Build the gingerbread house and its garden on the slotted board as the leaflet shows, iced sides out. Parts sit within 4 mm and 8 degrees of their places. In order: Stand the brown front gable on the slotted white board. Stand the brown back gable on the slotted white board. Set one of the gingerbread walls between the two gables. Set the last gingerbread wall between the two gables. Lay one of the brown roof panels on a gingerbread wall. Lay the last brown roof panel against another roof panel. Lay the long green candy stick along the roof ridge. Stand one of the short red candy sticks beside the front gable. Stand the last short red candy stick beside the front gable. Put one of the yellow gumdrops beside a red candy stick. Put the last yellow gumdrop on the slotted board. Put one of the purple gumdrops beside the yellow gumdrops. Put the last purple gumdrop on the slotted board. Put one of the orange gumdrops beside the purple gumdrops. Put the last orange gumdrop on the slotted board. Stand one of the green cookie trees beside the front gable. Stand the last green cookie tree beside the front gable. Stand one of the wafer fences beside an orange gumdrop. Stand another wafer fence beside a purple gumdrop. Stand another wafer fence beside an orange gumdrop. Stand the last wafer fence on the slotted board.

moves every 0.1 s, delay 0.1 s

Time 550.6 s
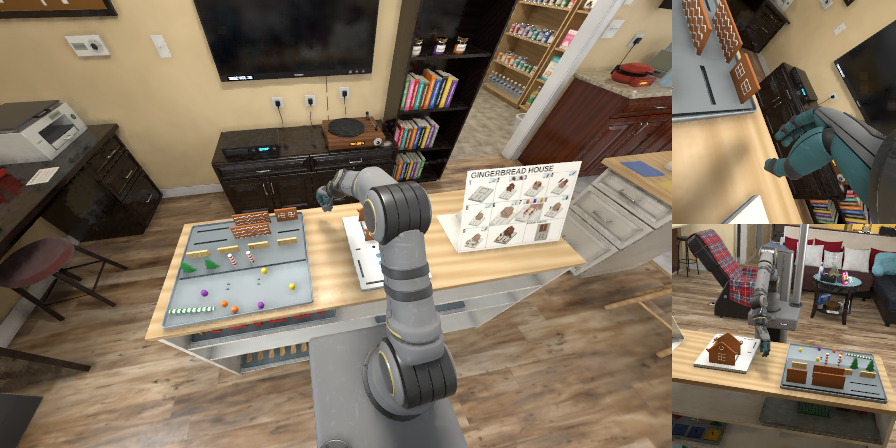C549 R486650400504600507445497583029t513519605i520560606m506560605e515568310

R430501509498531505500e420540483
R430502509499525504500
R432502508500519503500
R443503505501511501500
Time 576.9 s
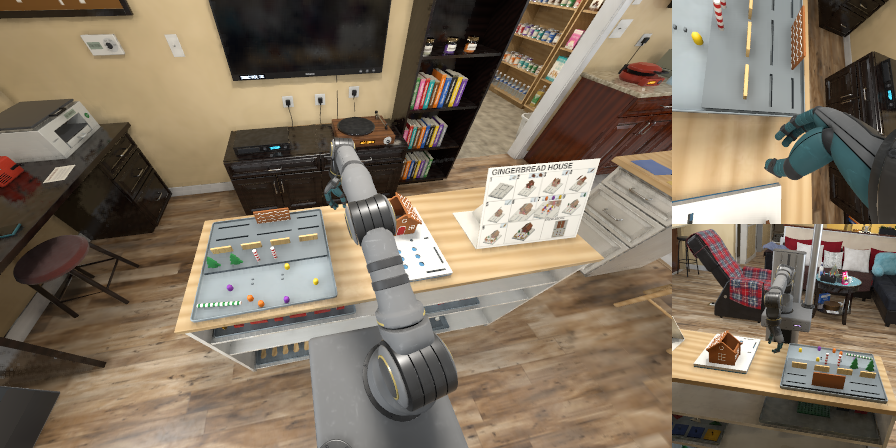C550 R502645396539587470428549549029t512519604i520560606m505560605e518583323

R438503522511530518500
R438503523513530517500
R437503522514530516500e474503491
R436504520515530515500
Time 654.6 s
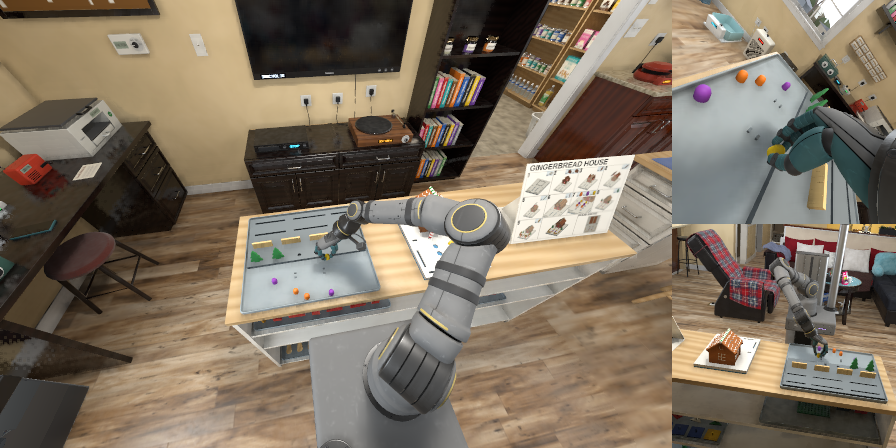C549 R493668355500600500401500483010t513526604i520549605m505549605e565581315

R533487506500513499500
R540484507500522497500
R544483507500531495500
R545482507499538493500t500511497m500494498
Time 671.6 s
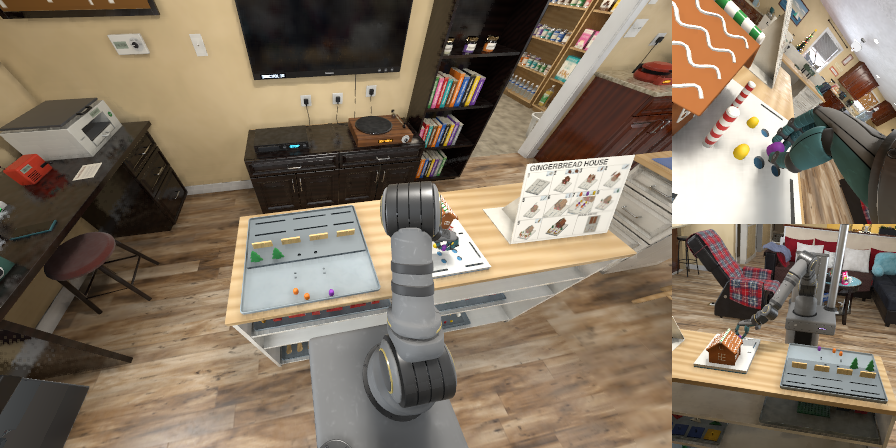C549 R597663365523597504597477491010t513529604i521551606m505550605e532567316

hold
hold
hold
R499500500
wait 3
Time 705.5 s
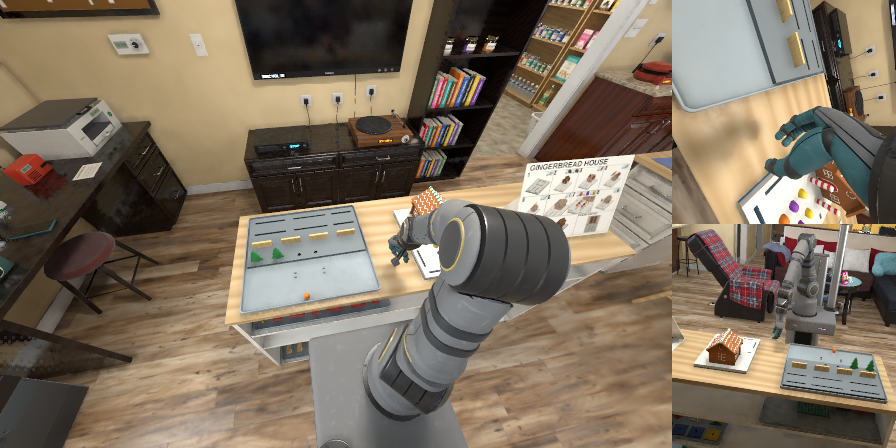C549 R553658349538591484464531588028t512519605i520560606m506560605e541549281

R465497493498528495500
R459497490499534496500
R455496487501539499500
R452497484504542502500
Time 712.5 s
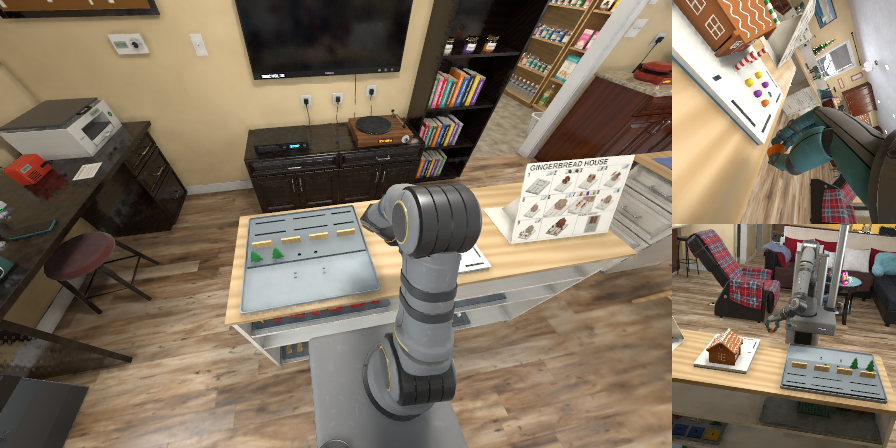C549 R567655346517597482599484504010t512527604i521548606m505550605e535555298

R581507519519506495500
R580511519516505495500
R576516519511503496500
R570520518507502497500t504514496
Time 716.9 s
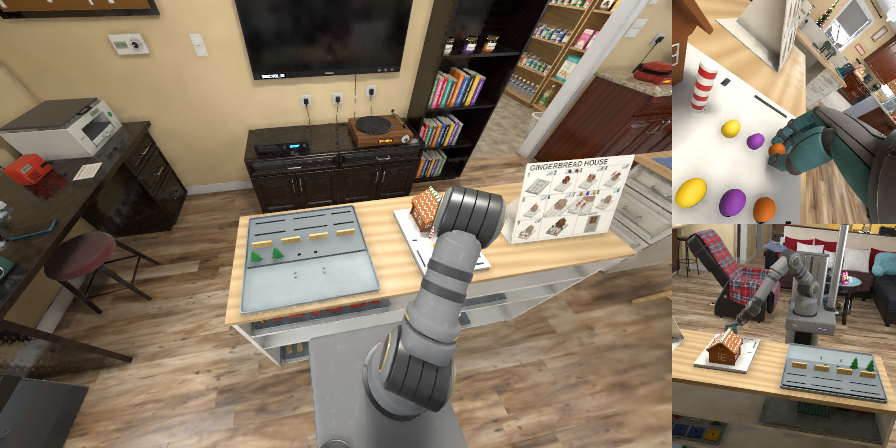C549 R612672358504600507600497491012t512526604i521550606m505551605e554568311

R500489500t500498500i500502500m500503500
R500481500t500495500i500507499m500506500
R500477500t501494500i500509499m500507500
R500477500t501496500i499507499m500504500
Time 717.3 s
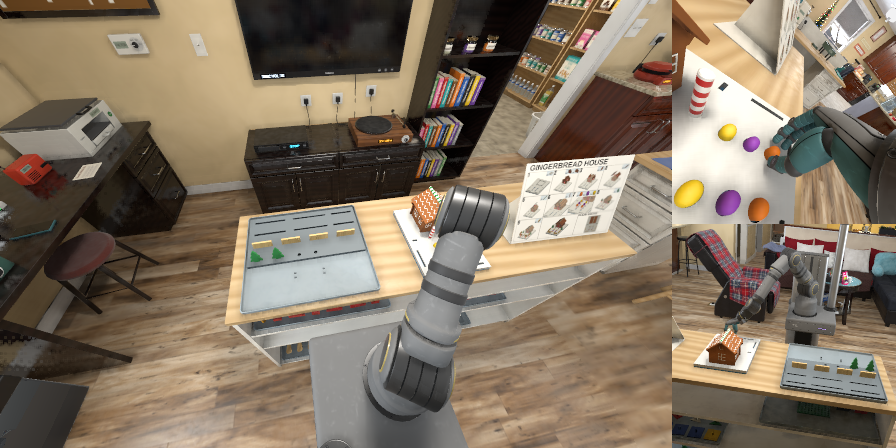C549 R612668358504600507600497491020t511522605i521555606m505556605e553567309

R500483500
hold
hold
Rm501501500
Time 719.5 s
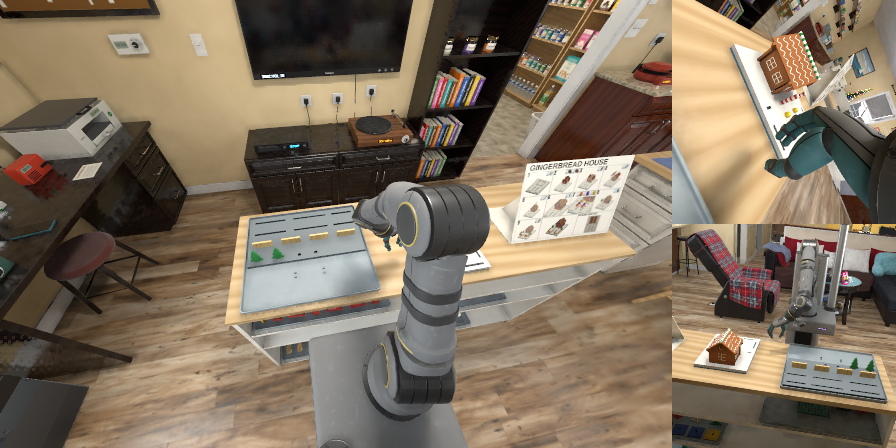C549 R544654358517597481584496554029t512519604i520560605m505560605e531555296

R424497498496469497500
R425497497499469499500
R425497497501469502500
R426497497502470504500
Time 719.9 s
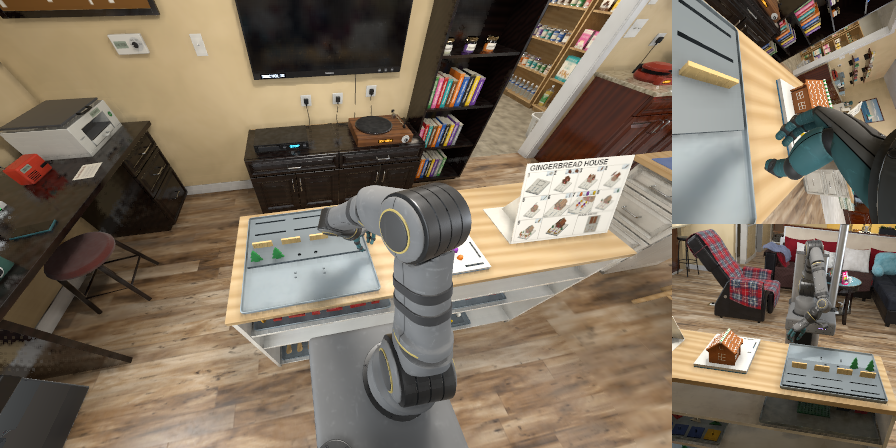C549 R520653357526595485561496579029t512519604i520560605m505560605e526555295

R427496497503470507500
R427496497504470510500
R426497497504471512500
R425497497503472513500
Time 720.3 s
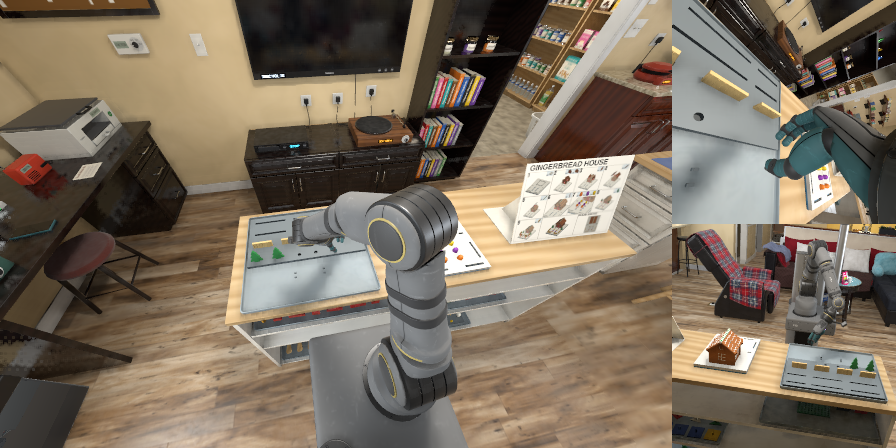C549 R499653357524597495536496593029t512519604i520560605m505560605e523555294

R425498498502473513500
R423498499502474513500
R422499499501476513500e488511516
R419499500500478511500
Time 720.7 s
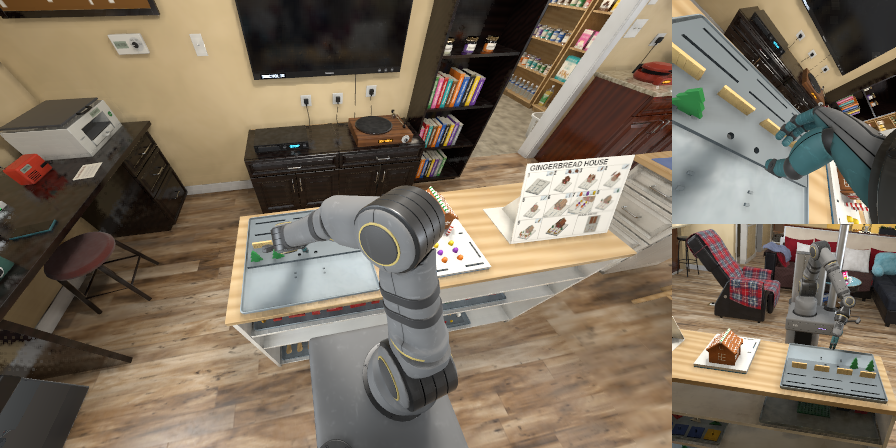C549 R471652356509600504504496600029t512519604i520560605m505560605e519556296

R418500500500481508500
R420501500500486505500
R425502499500491503500
R439502499
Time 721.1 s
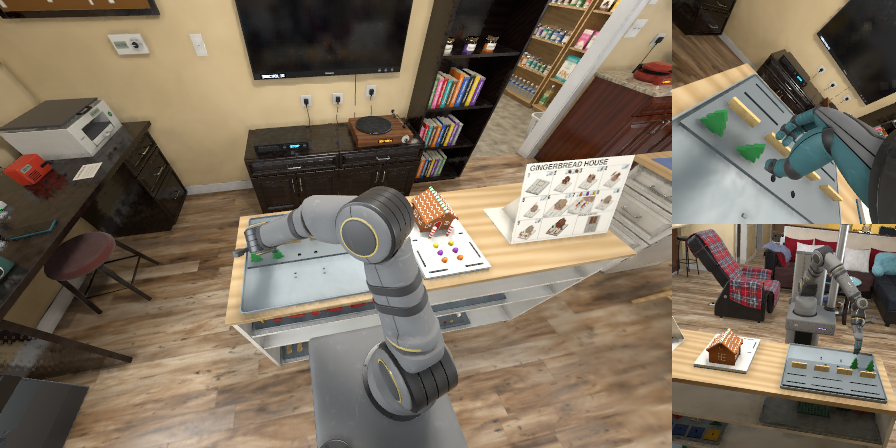C549 R448652356501600504486496599029t512519604i520560605m505560605e513562301

R455502500
R473501500500500501500
hold
hold
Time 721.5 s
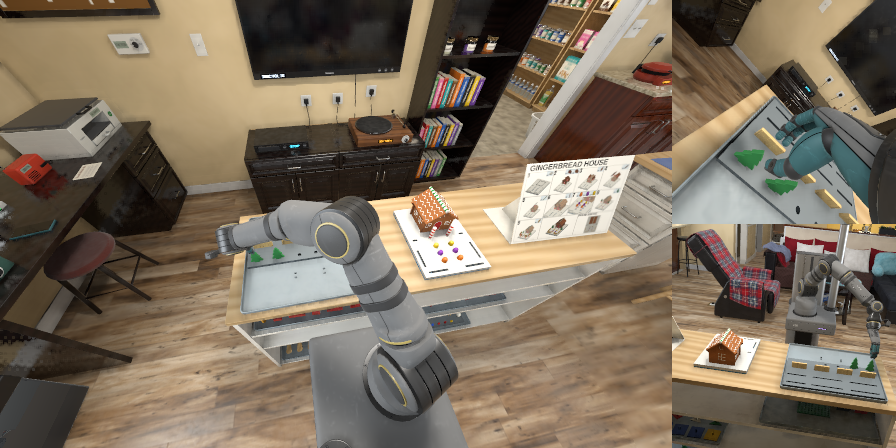C549 R431653355500600504482496598029t512519604i520560605m505560605e505570305

hold
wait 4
R502499501
hold
hold
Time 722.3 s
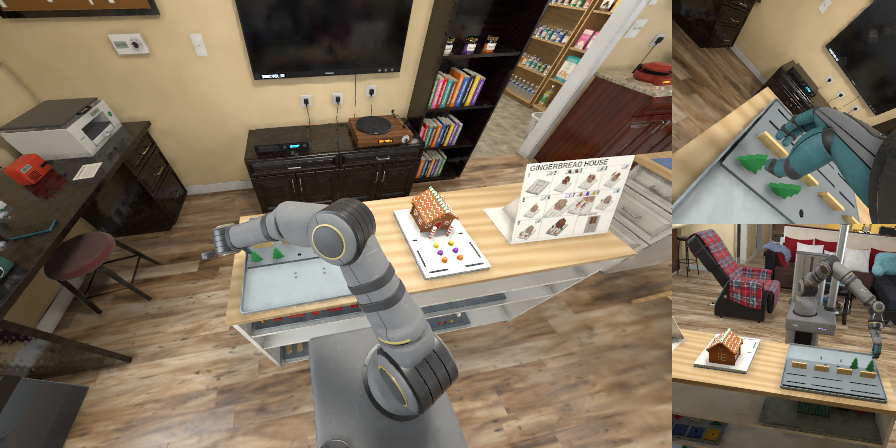C549 R430653356499600504482496598029t512519604i520560605m505560605e504570305

hold
R502508500
R503517499
R503525499
R503528499500500501500t501503500i500498500m500498500
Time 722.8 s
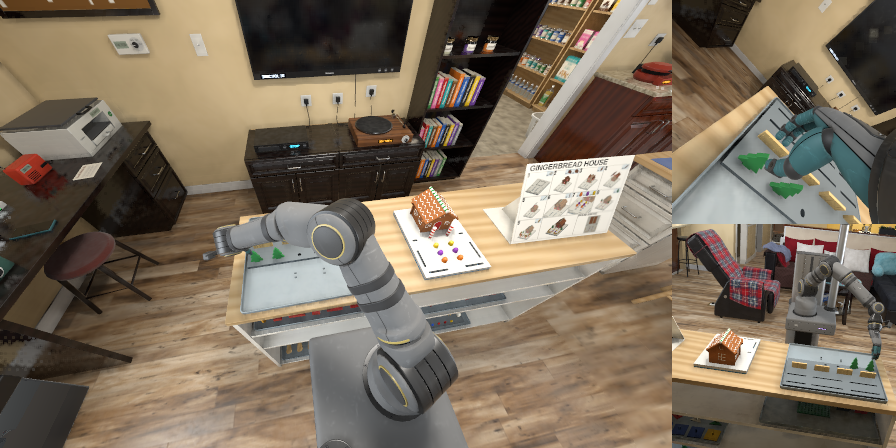C549 R430655355499600504482496598029t512519604i520560605m505560605e503571306

R502528499t501505500i500496500m500495500
R502525500t500505500
R501517499t500504500i500496500m500495500
R501509500t500504500i500496500m500495500
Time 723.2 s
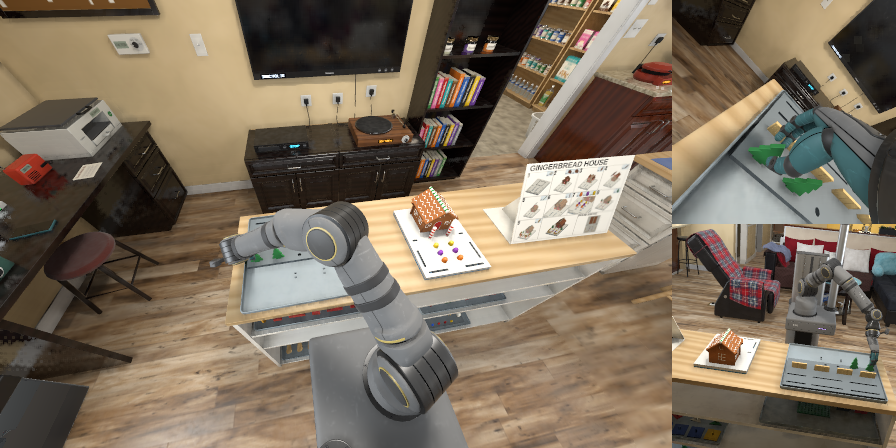C549 R431664355499600504482496598022t513523604i520557605m505556605e501574307

Rt500504500i500496500m500495500
Rt500504500i500496500m500495500
Rt500504500i500496500m500495500
Rt500504500i500496500m500495500
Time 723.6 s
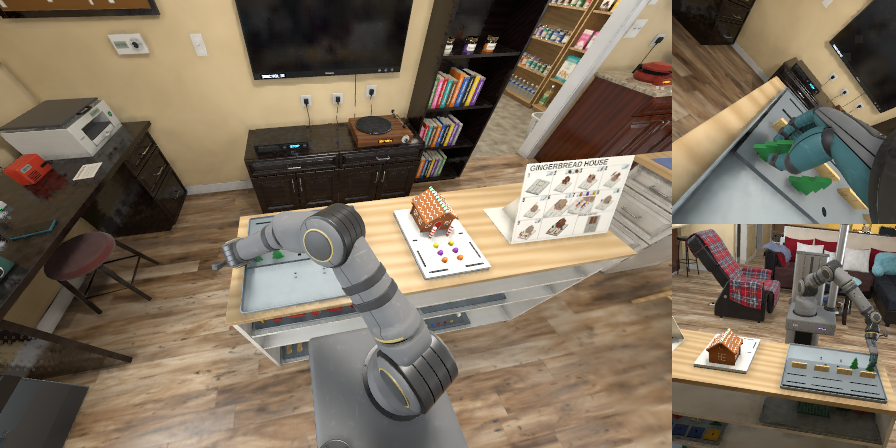C549 R431666355499600504482496598012t513527604i520552605m505551605e500575307

R501497500t500504500i500495500m500495500
R501494500t500505500i500495500m500497500
R501489500t499500500i500495500m500500499
R501485501t500504499i500499500m500497499
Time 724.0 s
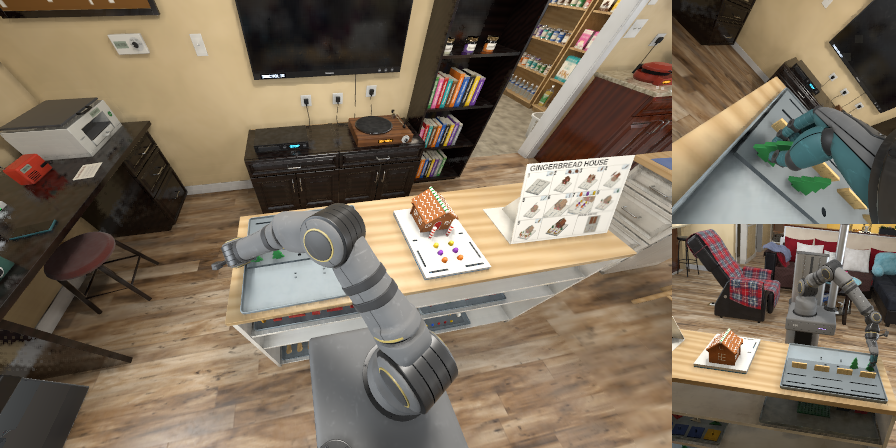C549 R431666355499600504482496598005t513530605i520547606m506547606e500575307

R501482501t501510497i499498499m499495498e507494500
R502481501t502515495i499496498m499492497
R501485500t502515494i498494497
R501491500t501515494i498493497m500492496
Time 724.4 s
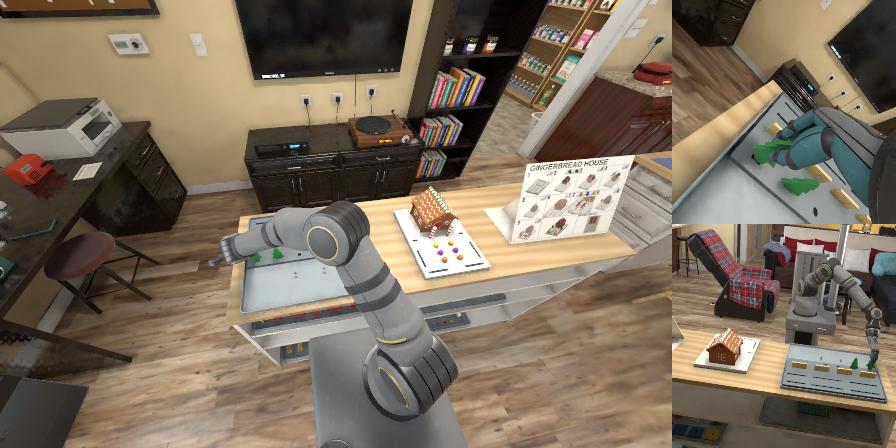C549 R431661355499600504483496598003t513531605i520547606m505546606e502573307

hold
Rt501514495m499492496
hold
hold
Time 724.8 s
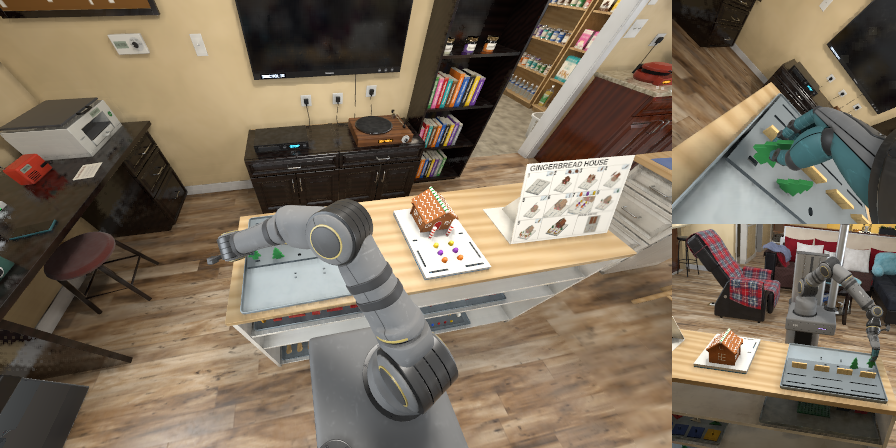C549 R431659355499600504482496598002t513532604i519547605m506546606e503572306

R511495497
R523490493
R542483490
R557478488498500500500
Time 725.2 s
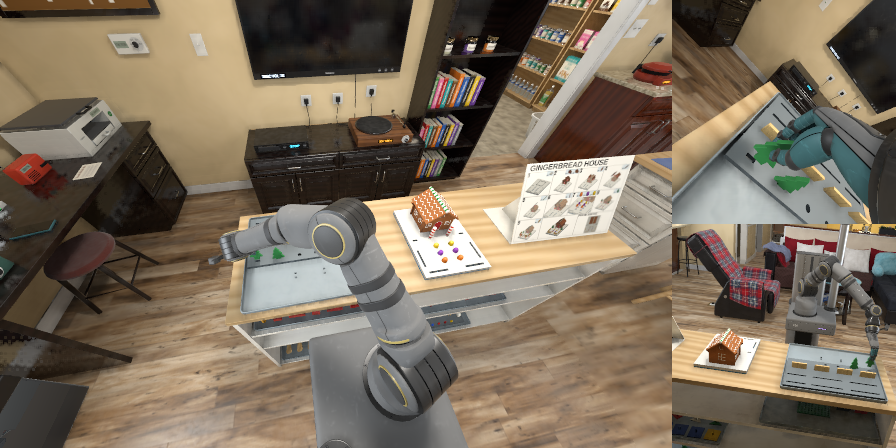C549 R434658354499600504482496598002t513532604i519547605m505546606e505570305

R573477490496500499500
R583478493494500499500
R589483499491500498500
R592488503490500498500
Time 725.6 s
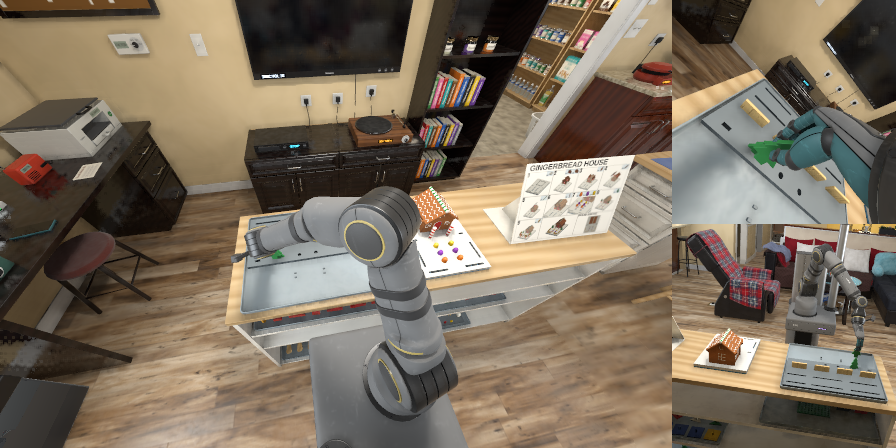C549 R457650351498600500482499598002t513532604i519547605m505546606e522555293

R592492508488500499500
R592495511488500499500
R592497514489500500500
R592498515491500501500
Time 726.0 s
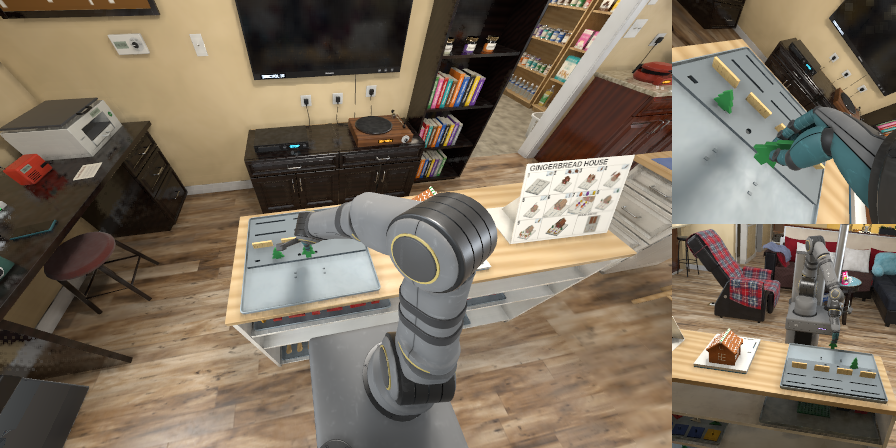C549 R482648352500599489482511598002t513532604i519547605m505546606e530550285

R592498515494500502500
R592499513498500503500
R592499512502500504500e522500493
R592499511506500505500
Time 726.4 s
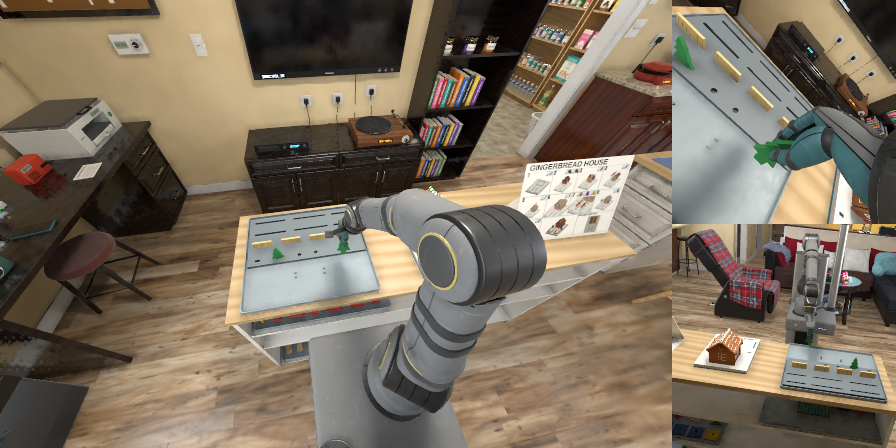C549 R511647356498598481482518597002t513532604i519547605m505546606e536549281

R592499510510500506500
R591499508514500507500
R590499507517501507500e561512486
R589500506520502508500t500514495e575521477
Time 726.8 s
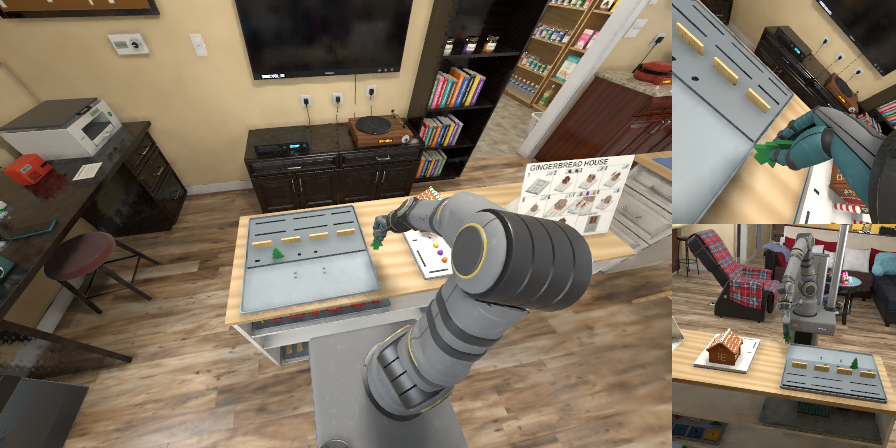C549 R539647360491599489481509598002t513532604i519547605m505546606e546550279

R588500506522503508500
R587500507524503508500
R586501507524503508500
R586503507524503508500
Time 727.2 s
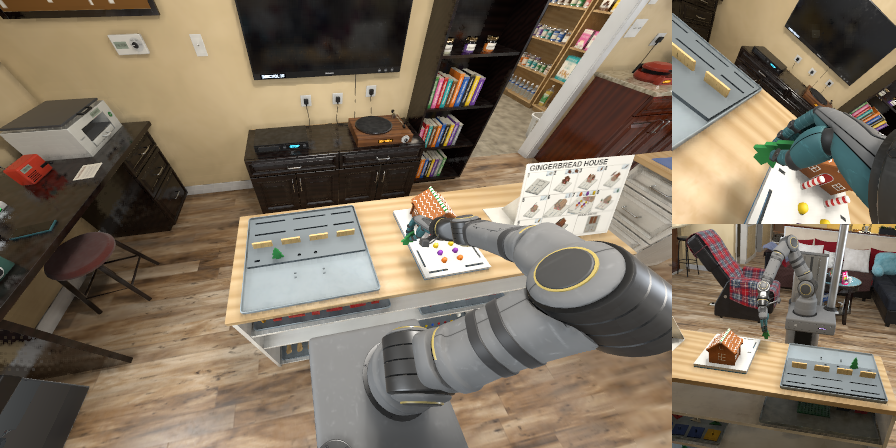C549 R566647363481598511483485597002t513532604i519547605m505546606e570558272

R586506509522503508500
R586510511520503508500
R586515515517503507500
R584520519514503506500
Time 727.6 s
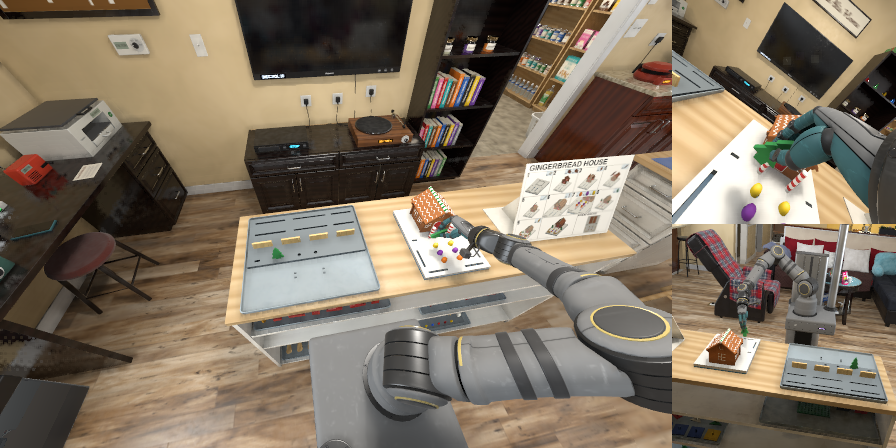C549 R592648367473589535488460591002t513532604i519547605m505546606e589577264

R577525524509502504500
R568527526
R552525525
R536519520
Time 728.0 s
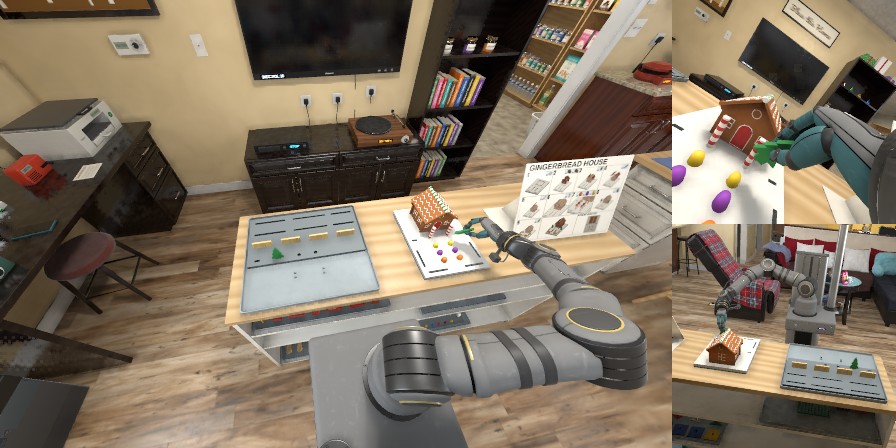C549 R618654374468583547493449586002t513532604i519547605m505546606e597596272

R520511514
R509505508
R503501504
hold
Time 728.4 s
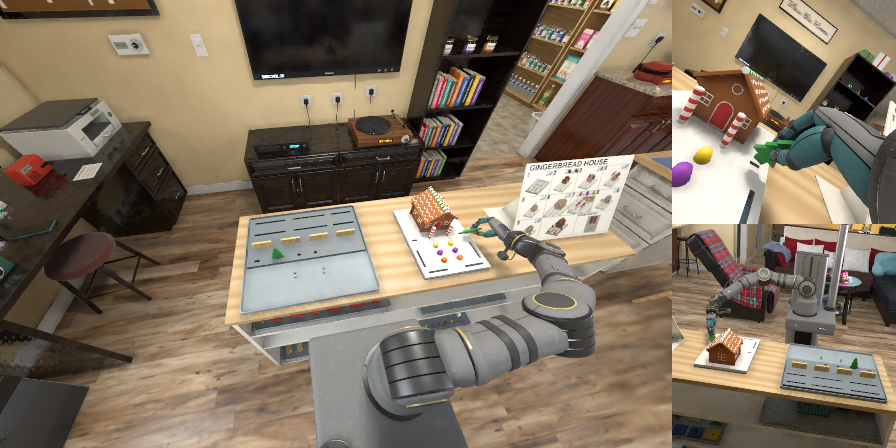C549 R627659379469582547493449585002t513532604i519547605m505546606e598605282

hold
Rt499514495
hold
hold
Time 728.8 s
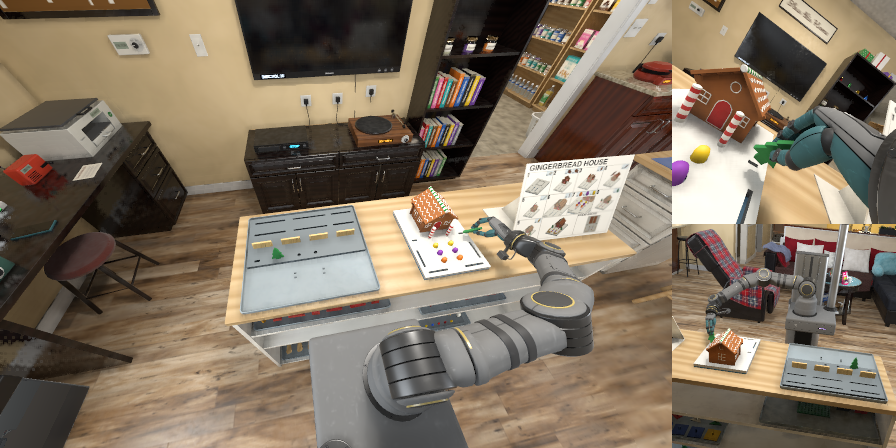C549 R627660379469583547493449585002t512531605i519547605m505546606e598605282

R499500500
R498500500
hold
hold
hold
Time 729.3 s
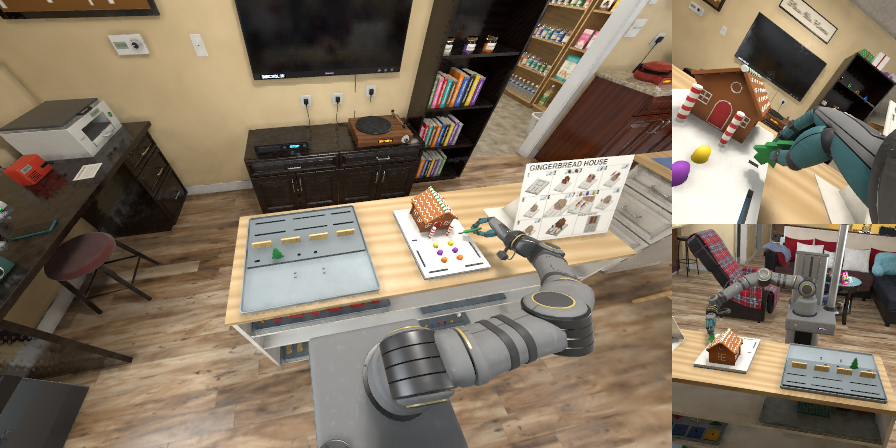C549 R627660379469583547493449585002t512531605i519547605m505546606e598605282

hold
R497504507501499499500
R494509513501498499500
R494512513
R497511508
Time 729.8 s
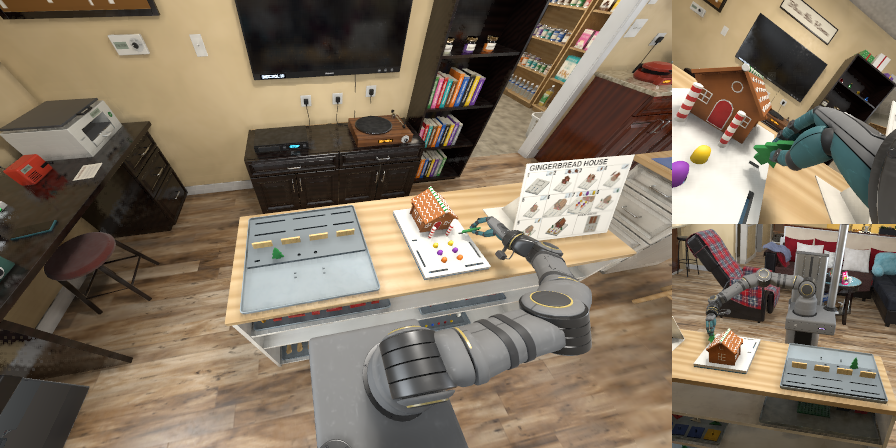C549 R626661380469582547492448585002t512531605i519547605m505546606e598607283

R499508503
R501505500
R502503498
R503502498499500500500
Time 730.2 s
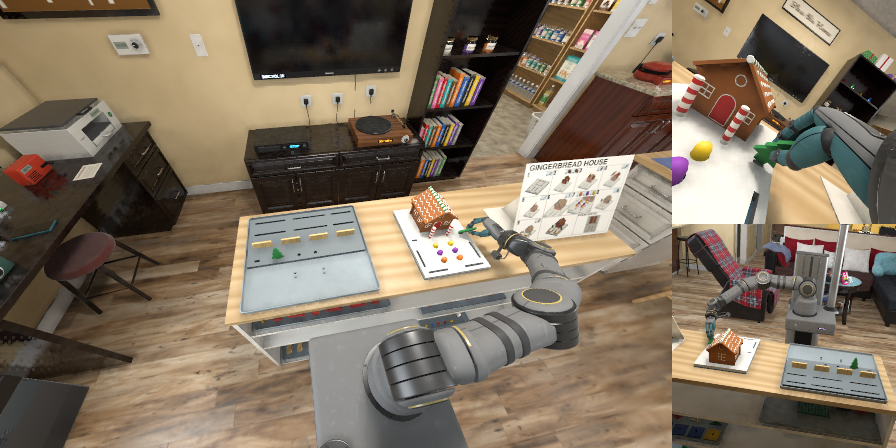C549 R626664382469582547491448585002t512531605i519547605m505546606e597610285

R503500502492498499500
R502498507485496497500
R500496512480495494500
R497495513478495491500
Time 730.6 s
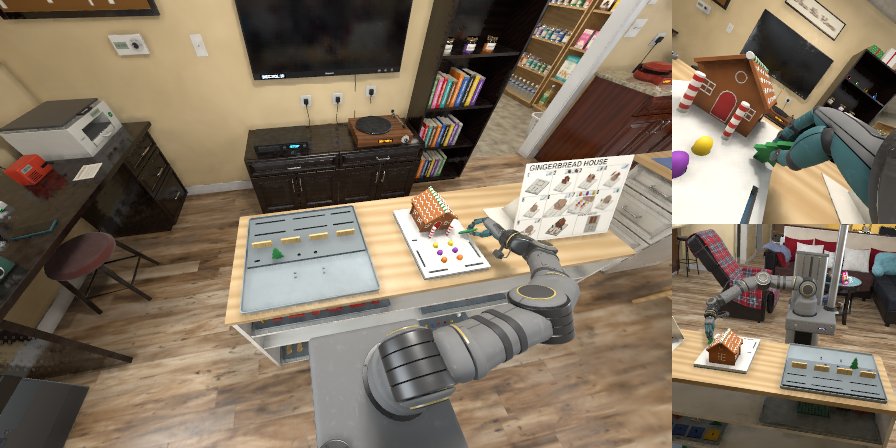C549 R627664382469585541489453588002t512531605i519546605m505546606e596609289

R494495513480496487500
R491497511484498483500
R490498508490499480500
R489500504495499481500
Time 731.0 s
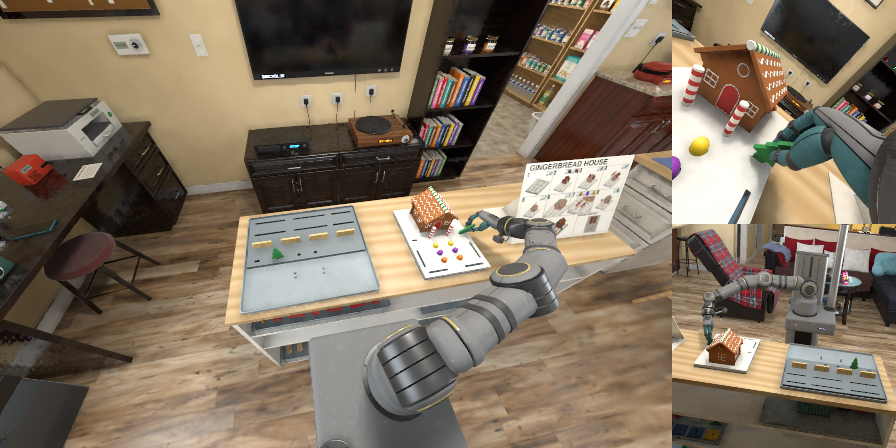C549 R626664385478595520481475595002t512531605i519546605m505546606e592605298

R491502501498500486500
R493503500
R496503500500500496500
hold
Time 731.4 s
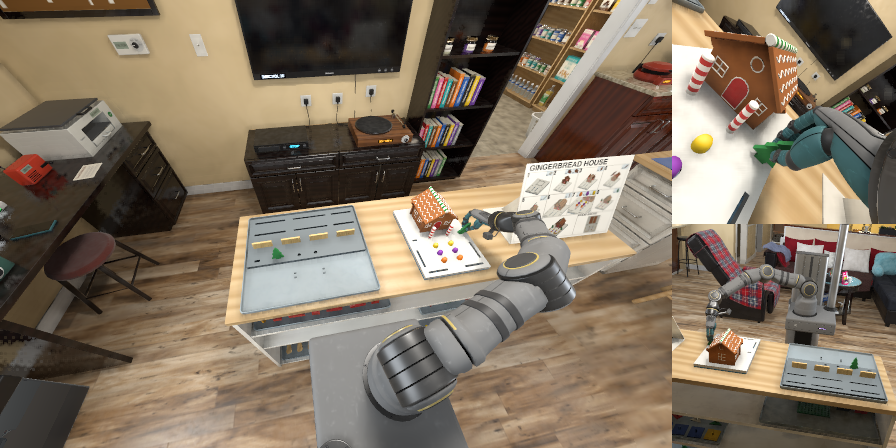C549 R624664386494599516477483596002t512531605i519546605m505546606e590595296

hold
R499500500
hold
hold
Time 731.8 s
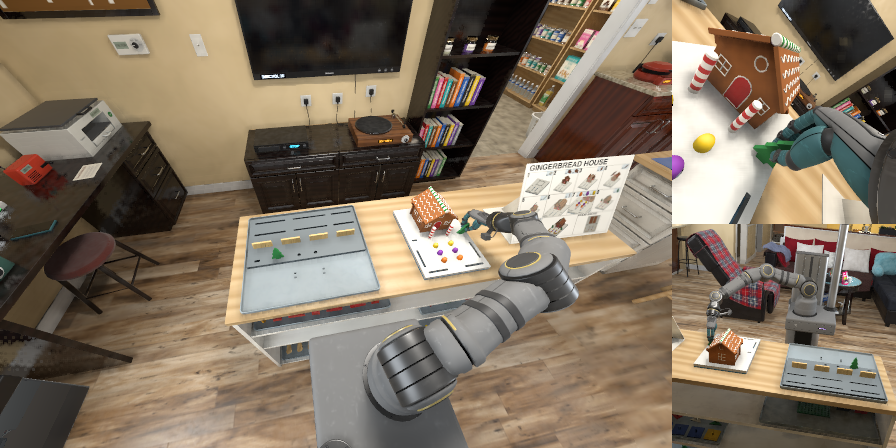C549 R623665386496599516476484596002t512531605i519546605m505546606e590595296

R499501500
R499502500501500500500
R499503499502500500500
R500503499t501511496i500495498m500494497
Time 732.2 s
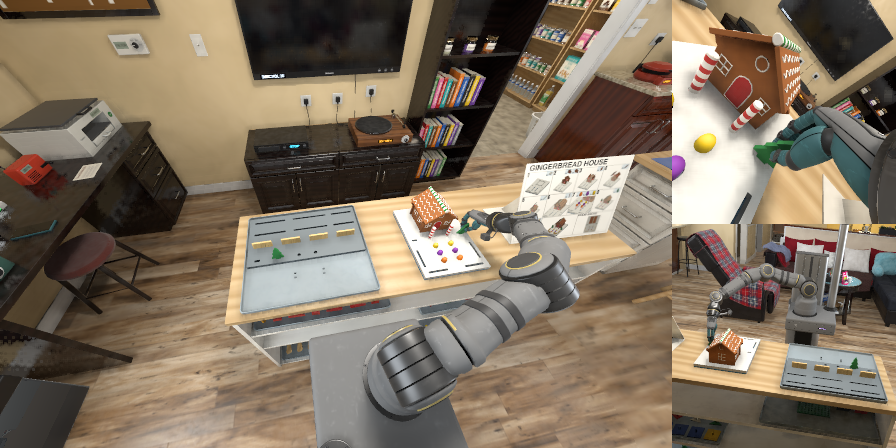C549 R623665386496599517477483596002t512531605i519546605m505546606e590594296

R500503498502500500500t500504499i500498499m500498499
R500502498t500499500i499500500m500501500
R499501498t500498500i499501500
R500499498t500497500i500501500m500501500
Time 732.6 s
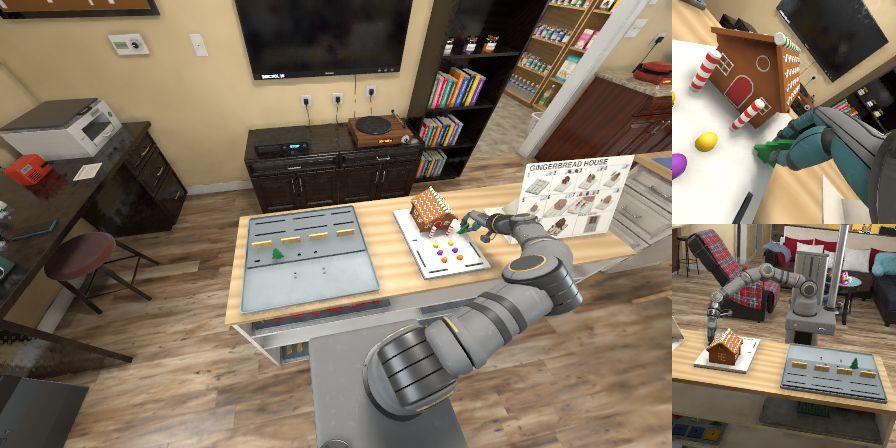C549 R624665387496598519478481596005t512531605i519548606m505548606e591594296

R500492498t500497500i500502500m500502500
R500484498t500494500i500505499m499506499
R499474499t500496500i500505499m499506498
R499468499i501505500m500504499
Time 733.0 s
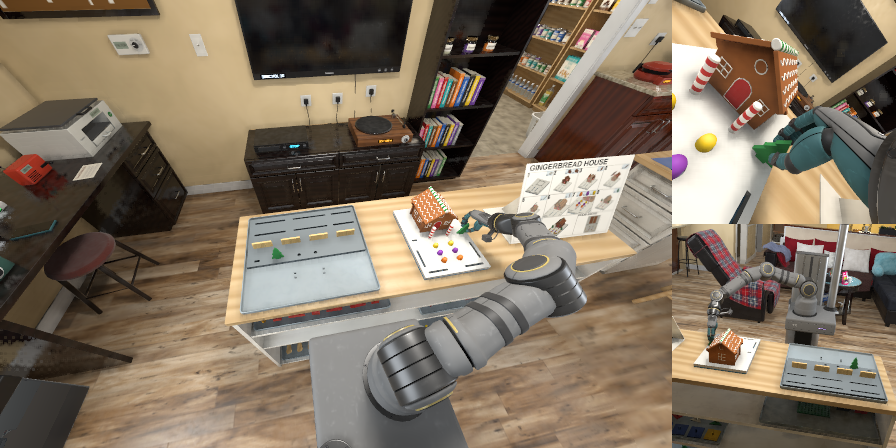C549 R623663385496598519477481595014t512526605i519552605m505552606e591593294

R499470500t501499500i501501500
R500474500m501500500
R500483501m500499500
hold
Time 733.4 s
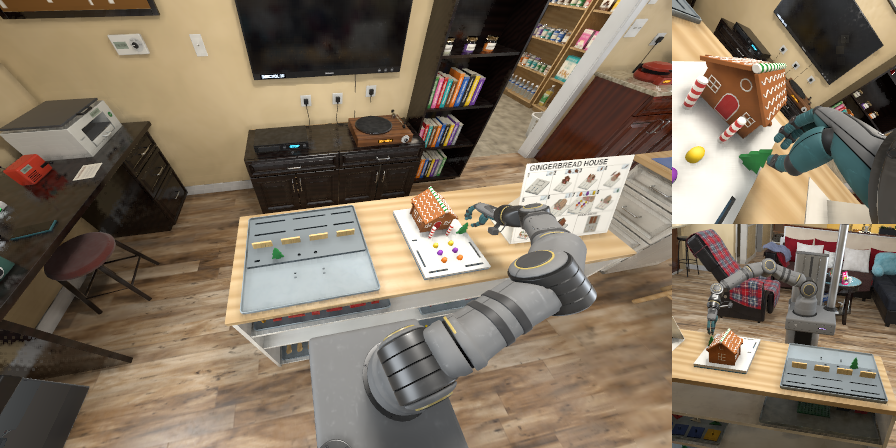C549 R623654384496598519477481595017t513525604i520555605m506555605e589588293

hold
hold
hold
R491497493t500496500i500503500m500504500
R480494485t500494500i500506500m500506500
